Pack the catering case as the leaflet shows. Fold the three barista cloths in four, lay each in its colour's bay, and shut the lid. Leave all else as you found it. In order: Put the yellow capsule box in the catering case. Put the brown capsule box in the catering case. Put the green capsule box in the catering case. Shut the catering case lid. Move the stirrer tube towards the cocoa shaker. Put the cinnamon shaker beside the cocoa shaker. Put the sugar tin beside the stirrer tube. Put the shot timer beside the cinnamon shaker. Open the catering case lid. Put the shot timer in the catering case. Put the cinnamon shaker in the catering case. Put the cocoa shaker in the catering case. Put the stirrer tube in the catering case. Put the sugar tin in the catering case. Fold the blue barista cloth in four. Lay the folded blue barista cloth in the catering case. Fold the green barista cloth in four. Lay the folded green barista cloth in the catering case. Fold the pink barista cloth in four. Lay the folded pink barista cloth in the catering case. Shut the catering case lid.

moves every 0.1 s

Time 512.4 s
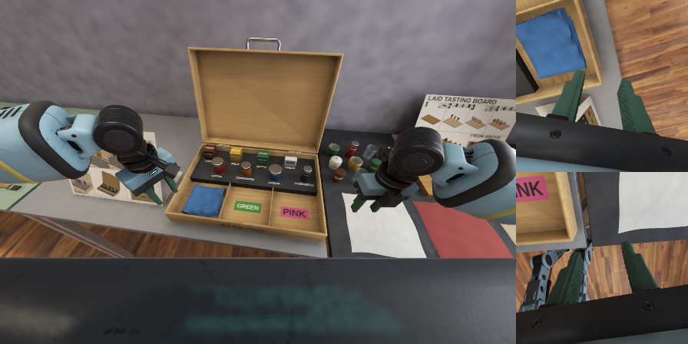C548 R572611311500600500600500500044e633567265 L434603317500600499441499419039e368545279 E500549

B497485502
B497483502
B497481502
B497480502
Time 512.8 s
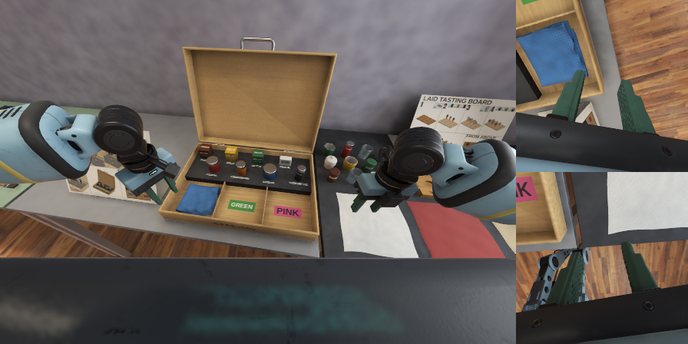C548 R572611311500600500600500500044e633567265 L434603317500600499441499419039e368545279 E500549

B496479503
B496477503
B496475503
B496474503
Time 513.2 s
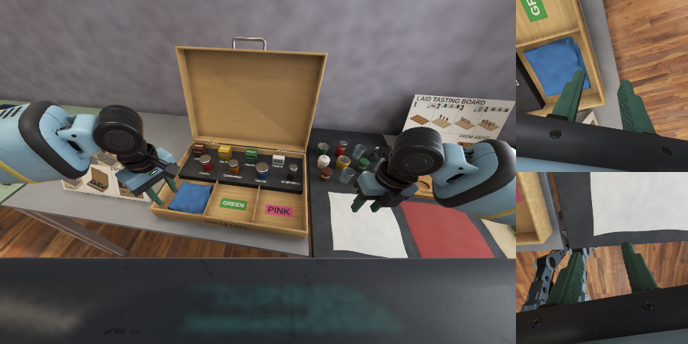C548 R572611311500600500600500500044e634567265 L434603317500600499441499419039e369545279 E500549

B496472504
B495471504
B495470504
B495470504
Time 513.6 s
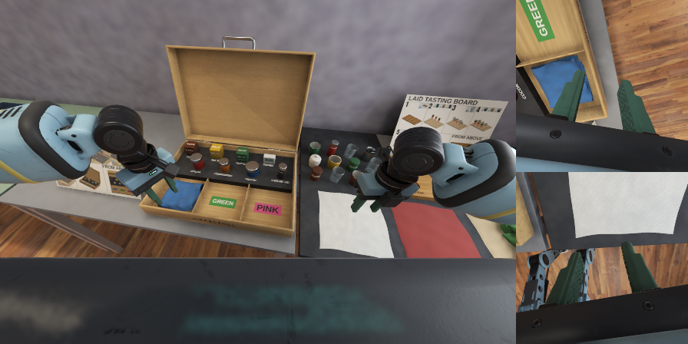C548 R572611311500600500600500500044e633567265 L434603317500600499441499419039e367545279 E500549

B495468504
B495467504
B495466504
B494465504
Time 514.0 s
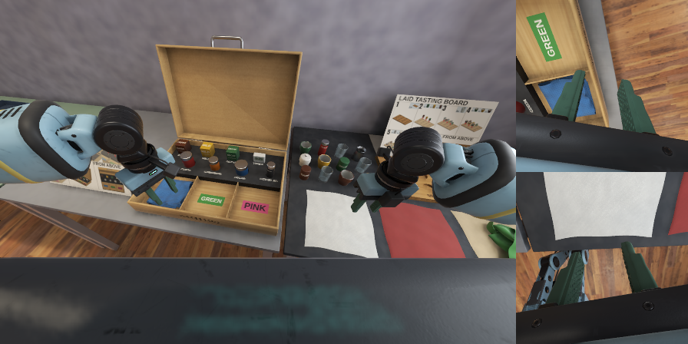C548 R572611311500600500600500500044e635567265 L434603317500600499441499419039e369545279 E500549

B494464505
B494463505
B494462505
B494462504
